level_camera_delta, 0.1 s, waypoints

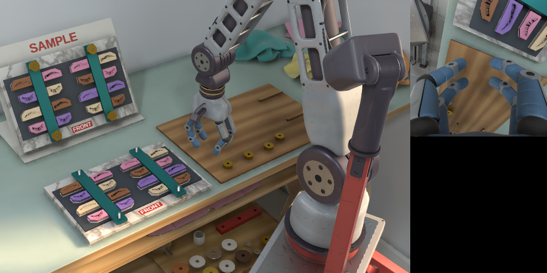R 60 970 1310, 2 100 4, -88 0 48, 36, tips 18 -26 147, 18 26 146, -18 26 147, -18 -26 146. Base. Camera 1051, 3 59 81, 100 -5 0

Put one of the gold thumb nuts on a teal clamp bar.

R538517510502434499501t500500500i500499500m500499499r500500500 B500500500
